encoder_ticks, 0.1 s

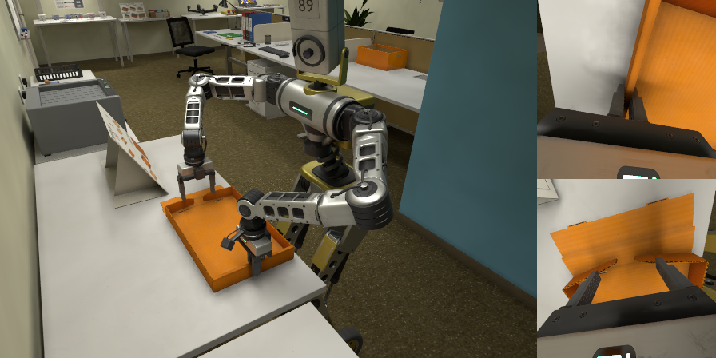R joints 89 49 -109 112 -98 72 -26, 394 -198 48, 0 0 -100, -100 0 0, 97. L joints 78 50 -101 110 -105 75 -118, 395 208 22, 1 2 -100, 0 -100 -2, 10. Torso joints 385. Base. Camera 742 861 727, -45 -74 -50, -86 52 0
3059,2608,807,3321,929,2864,1756,97,2937,2621,902,3296,853,2900,706,10,385,0,0,2048

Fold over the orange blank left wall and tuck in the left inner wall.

3053,2605,802,3317,924,2860,1756,98,2918,2609,888,3276,836,2884,701,6,382,0,0,2048
